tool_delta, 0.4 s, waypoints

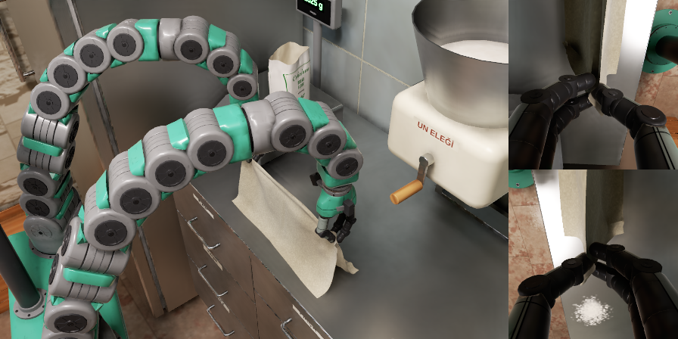R 121 903 785, 1 100 0, 82 -1 57, 0, tips 0 -8 146, 12 4 147, -12 4 147. L -67 902 1068, 1 100 0, -82 1 -57, 0, tips 0 6 146, 12 -6 147, -12 -4 148. Camera 1966, -4 66 75, 100 6 0

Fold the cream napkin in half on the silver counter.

R500433460501500500500t500511495i500491496m500492496 L501570461499500500500t500490495i500508497m500509496
